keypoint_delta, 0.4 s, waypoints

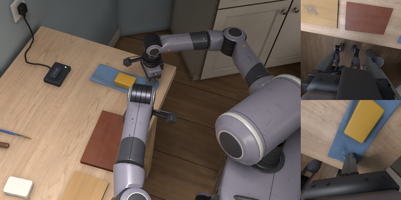R 66 1194 976, 1 100 0, -34 1 94, 0. L 25 1025 623, 0 100 0, 34 0 94, 94. Camera 1215, 5 80 60, 100 -6 0

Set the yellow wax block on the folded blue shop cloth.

R517502453500500501500500501 L500500500
